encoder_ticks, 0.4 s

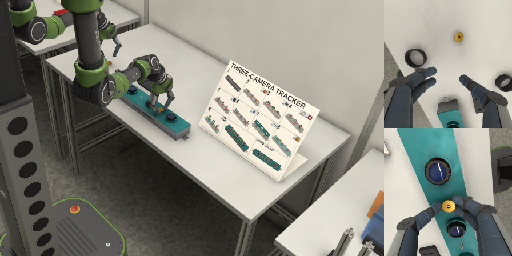R joints -22 -4 84 -27 -49 -135, 470 -106 62, -1 0 -100, -98 19 1, 19, tips 0 -19 146, 12 17 147, -12 17 147. L joints 18 1 85 29 -57 131, 515 314 103, 0 0 -100, 93 -36 0, 43, tips 0 31 145, 12 -30 146, -12 -30 147. Torso joints 816. Base. Camera -489 -1139 1123, 58 51 -63, 71 -70 8
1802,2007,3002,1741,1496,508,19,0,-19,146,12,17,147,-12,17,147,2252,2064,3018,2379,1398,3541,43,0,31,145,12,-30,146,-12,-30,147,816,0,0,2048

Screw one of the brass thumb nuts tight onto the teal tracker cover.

1750,2109,2885,1593,1102,1127,1,0,-1,137,12,4,142,-12,3,141,2253,2063,3019,2379,1398,3541,43,0,31,145,12,-30,146,-12,-30,146,816,0,0,2048
